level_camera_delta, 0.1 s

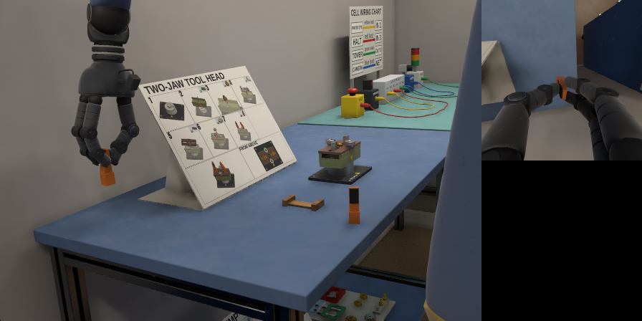R -274 222 991, -11 99 -11, -67 -16 -73, 5, tips 0 -14 176, 15 13 178, -15 14 178. Camera 1233, -2 25 97, 100 7 0

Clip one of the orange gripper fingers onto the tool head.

R537492492499497499495t500518491i500486494m500484493
